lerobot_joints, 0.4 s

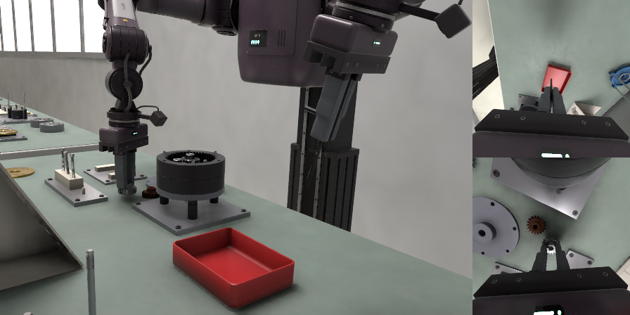R joints 97 21 -120 95 -62 4 45, 465 -81 36, 0 0 -100, 87 48 0, 16. L joints 143 70 -144 91 -81 29 24, 460 428 222, 4 -26 -97, 99 14 0, 5. Torso joints 776. Base. Camera 855 725 293, -64 -74 -22, -76 65 4
{"right_j1.pos": 97.4, "right_j2.pos": 20.7, "right_j3.pos": -120.3, "right_j4.pos": 95.4, "right_j5.pos": -61.8, "right_j6.pos": 4.1, "right_j7.pos": 45.0, "right_grip.pos": 15, "left_j1.pos": 142.6, "left_j2.pos": 70.1, "left_j3.pos": -143.6, "left_j4.pos": 90.6, "left_j5.pos": -80.8, "left_j6.pos": 29.5, "left_j7.pos": 23.7, "left_grip.pos": 4, "t1.pos": 775.7, "forward.pos": 0.0, "left.pos": 0.0, "turn_left.pos": 0.0}

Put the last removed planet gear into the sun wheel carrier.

{"right_j1.pos": 103.5, "right_j2.pos": 21.5, "right_j3.pos": -115.7, "right_j4.pos": 99.4, "right_j5.pos": -67.6, "right_j6.pos": 8.8, "right_j7.pos": 47.9, "right_grip.pos": 0, "left_j1.pos": 142.6, "left_j2.pos": 70.1, "left_j3.pos": -143.6, "left_j4.pos": 90.6, "left_j5.pos": -80.8, "left_j6.pos": 29.4, "left_j7.pos": 23.7, "left_grip.pos": 0, "t1.pos": 776.2, "forward.pos": 0.0, "left.pos": 0.0, "turn_left.pos": 0.0}
